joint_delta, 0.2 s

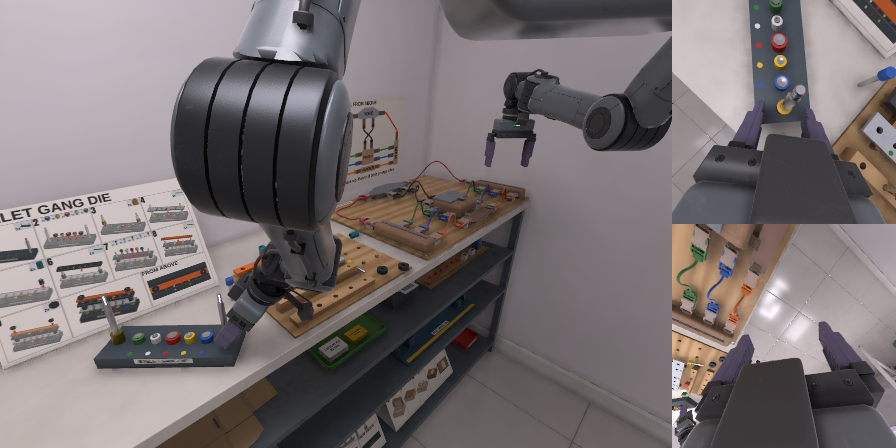R joints 30 -3 -4 74 -3 -104 9, 590 -188 256, 0 0 -100, 0 -100 0, 94. L joints -51 8 3 102 41 -40 56, 72 486 56, 10 61 -79, 99 -15 0, 54. Torso joints 786. Base. Camera -407 239 490, 91 8 -40, 8 -100 -2

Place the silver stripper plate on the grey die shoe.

L473485474574563476443500 B500500500
